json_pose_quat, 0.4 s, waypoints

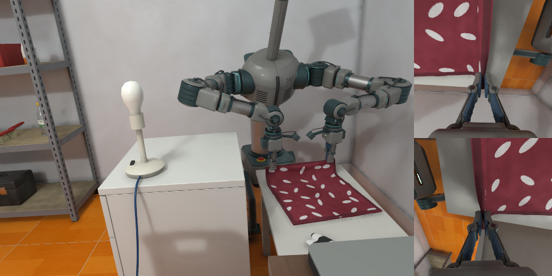R 460 -100 526, -13 1 -99, 99 1 -13, 4. L 454 143 524, -13 0 -99, -99 -1 13, 5. Base. Camera 1527 -421 1031, -95 6 -32, 9 99 -9
{"right": {"position": [0.460, -0.100, 0.526], "rotation": [0.047, -0.703, -0.708, 0.043], "gripper": 0.004}, "left": {"position": [0.454, 0.143, 0.524], "rotation": [0.046, 0.711, -0.700, -0.046], "gripper": 0.005}, "base": [0.000, 0.000, 0.000]}

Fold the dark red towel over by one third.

{"right": {"position": [0.538, -0.100, 0.539], "rotation": [0.096, -0.698, -0.704, 0.092], "gripper": 0.000}, "left": {"position": [0.532, 0.144, 0.538], "rotation": [0.095, 0.706, -0.695, -0.097], "gripper": 0.006}}
